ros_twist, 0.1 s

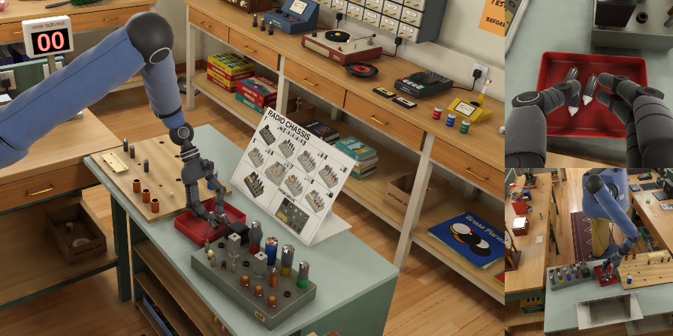R 406 -814 53, -38 -44 -81, -76 65 0, 25, tips 0 -24 176, 15 23 178, -15 23 178. Base. Camera -1025 -982 1127, 85 3 -53, 8 -99 6

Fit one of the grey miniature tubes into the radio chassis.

twist: {linear: {x: 0.031, y: 0.033, z: 0.087}, angular: {x: 0.30, y: -0.31, z: 0.00}}
gripper: {position: 0.025}
thumb: {thumb_x: 0.000, thumb_y: 0.000, thumb_z: 0.000}
index: {index_x: 0.000, index_y: 0.000, index_z: 0.000}
middle: {middle_x: 0.000, middle_y: 0.000, middle_z: 0.000}
cmd_vel: {linear: {x: 0.000, y: 0.000}, angular: {z: 0.00}}
